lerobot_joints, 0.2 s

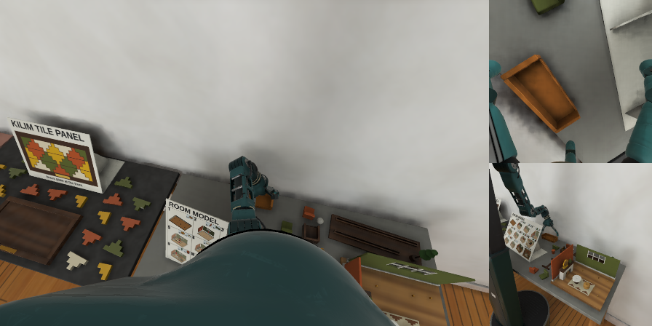R joints -18 22 61 -35 -86 -105, 456 66 71, -24 0 -97, -52 85 12, 148, tips 0 -108 135, 95 55 137, -93 54 138. Torso joints 840. Base. Camera 99 18 922, 54 13 -83, 24 -97 0
{"j1.pos": -17.8, "j2.pos": 21.7, "j3.pos": 61.4, "j4.pos": -34.7, "j5.pos": -85.8, "j6.pos": -105.0, "grip.pos": 100, "thumb_x.pos": 0.0, "thumb_y.pos": -107.9, "thumb_z.pos": 135.1, "index_x.pos": 94.5, "index_y.pos": 54.6, "index_z.pos": 137.3, "middle_x.pos": -93.4, "middle_y.pos": 53.9, "middle_z.pos": 138.0, "t1.pos": 839.6, "forward.pos": 0.0, "left.pos": 0.0, "turn_left.pos": 0.0}

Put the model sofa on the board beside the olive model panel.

{"j1.pos": -17.8, "j2.pos": 23.2, "j3.pos": 54.9, "j4.pos": -35.4, "j5.pos": -82.5, "j6.pos": -102.0, "grip.pos": 100, "thumb_x.pos": 0.0, "thumb_y.pos": -108.0, "thumb_z.pos": 135.0, "index_x.pos": 94.1, "index_y.pos": 54.5, "index_z.pos": 137.6, "middle_x.pos": -94.1, "middle_y.pos": 54.5, "middle_z.pos": 137.2, "t1.pos": 839.6, "forward.pos": 0.3, "left.pos": 0.0, "turn_left.pos": 0.0}
